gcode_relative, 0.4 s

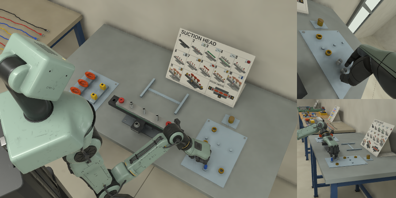R 540 -23 37, 0 0 -100, 83 -56 0, 17, tips 20 31 149, 21 81 151, 8 53 89, -13 48 80. Base. Camera 104 -464 1326, 24 54 -81, 89 -45 -4

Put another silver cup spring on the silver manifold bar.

G91 G1 X0.0 Y0.0 Z-1.6 A0.0 B0.0 C0.0 S3.9
M100 (thumb) -0.2 5.3 0.0
M100 (index) 1.2 -8.6 0.1
